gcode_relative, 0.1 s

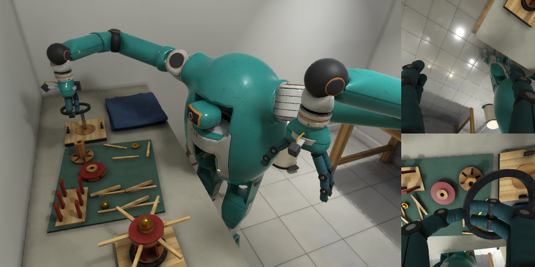R 390 -449 228, 1 1 -100, -56 -83 -1, 6, tips 0 -13 129, 12 10 131, -12 10 130. L 271 368 367, 0 0 -100, 0 -100 0, 126, tips 0 75 145, 12 -74 147, -12 -74 147. Base. Camera 769 502 792, -63 -53 -57, -66 75 4

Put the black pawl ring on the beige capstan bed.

T1 G91 G1 X-4.9 Y-24.2 Z0.6 A0.0 B0.0 C-4.4 S0.0
